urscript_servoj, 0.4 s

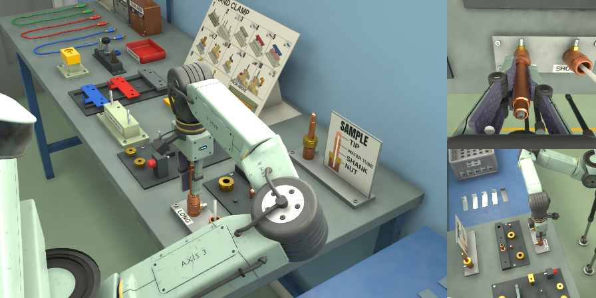R joints 11 113 -77 108 -64 95 -92, 522 326 954, 0 0 -100, 21 -98 0, 14. Torso joints 590. Base. Camera 283 -483 1633, 29 77 -57, 94 -35 1
servoj([0.1987, 1.9658, -1.3358, 1.8856, -1.1215, 1.6566, -1.6039])
rq_move(225)
set_torso([0.590])
set_base([0.000, 0.000, 0.0000])

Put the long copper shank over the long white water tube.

rq_move(186)
